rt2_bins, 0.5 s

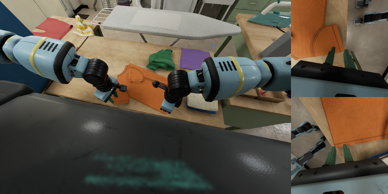R 363 -57 847, 0 0 -100, 96 -26 0, 23. L 357 228 848, 0 0 -100, -97 26 0, 28. Base. Head 11 63. Camera 163 13 1320, 45 9 -89, 20 -98 0

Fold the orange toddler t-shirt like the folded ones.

0 126 129 113 128 128 124 201 129 132 113 128 128 124 190 128 128 128 128 128
